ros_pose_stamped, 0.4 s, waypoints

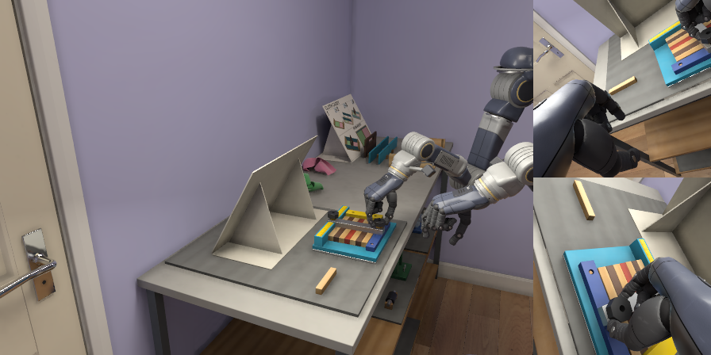R 483 41 78, 0 0 -100, 93 37 0, 13, tips 14 27 124, 15 68 125, 7 44 66, -10 41 58, -21 40 53. L 374 259 146, 17 -2 -99, -98 14 -17, 26, tips 15 -19 124, 15 -75 125, 7 -44 74, -10 -40 66, -22 -39 59. Base. Camera 617 1178 596, 15 -94 -32, -99 -15 -4
right_pose: {position: {x: 0.4831, y: 0.0410, z: 0.0782}, orientation: {x: -0.562, y: -0.827, z: -0.001, w: 0.002}}
right_gripper: {position: 0.0134}
right_thumb: {thumb_x: 0.0142, thumb_y: 0.0272, thumb_z: 0.1239}
right_index: {index_x: 0.0147, index_y: 0.0675, index_z: 0.1248}
right_middle: {middle_x: 0.0067, middle_y: 0.0436, middle_z: 0.0660}
right_ring: {ring_x: -0.0098, ring_y: 0.0410, ring_z: 0.0584}
right_little: {little_x: -0.0211, little_y: 0.0397, little_z: 0.0530}
left_pose: {position: {x: 0.3737, y: 0.2585, z: 0.1461}, orientation: {x: -0.654, y: 0.752, z: -0.065, w: 0.056}}
left_gripper: {position: 0.0261}
left_thumb: {thumb_x: 0.0150, thumb_y: -0.0185, thumb_z: 0.1242}
left_index: {index_x: 0.0152, index_y: -0.0754, index_z: 0.1251}
left_middle: {middle_x: 0.0066, middle_y: -0.0437, middle_z: 0.0741}
left_ring: {ring_x: -0.0100, ring_y: -0.0405, ring_z: 0.0657}
left_little: {little_x: -0.0216, little_y: -0.0394, little_z: 0.0595}
base: {forward: 0.0000, left: 0.0000, turn_left: 0.000}

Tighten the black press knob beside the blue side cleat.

right_pose: {position: {x: 0.4845, y: 0.0415, z: 0.0777}, orientation: {x: -0.871, y: -0.492, z: 0.003, w: -0.002}}
right_gripper: {position: 0.0000}
right_thumb: {thumb_x: 0.0178, thumb_y: 0.0510, thumb_z: 0.1157}
right_index: {index_x: 0.0183, index_y: 0.0444, index_z: 0.1169}
right_middle: {middle_x: 0.0067, middle_y: 0.0446, middle_z: 0.0626}
right_ring: {ring_x: -0.0099, ring_y: 0.0418, ring_z: 0.0563}
right_little: {little_x: -0.0210, little_y: 0.0405, little_z: 0.0518}
left_pose: {position: {x: 0.3738, y: 0.2585, z: 0.1461}, orientation: {x: -0.654, y: 0.752, z: -0.065, w: 0.056}}
left_gripper: {position: 0.0260}
left_thumb: {thumb_x: 0.0152, thumb_y: -0.0185, thumb_z: 0.1242}
left_index: {index_x: 0.0148, index_y: -0.0756, index_z: 0.1249}
left_middle: {middle_x: 0.0066, middle_y: -0.0437, middle_z: 0.0742}
left_ring: {ring_x: -0.0100, ring_y: -0.0405, ring_z: 0.0658}
left_little: {little_x: -0.0212, little_y: -0.0393, little_z: 0.0589}
base: {forward: 0.0001, left: 0.0000, turn_left: 0.000}
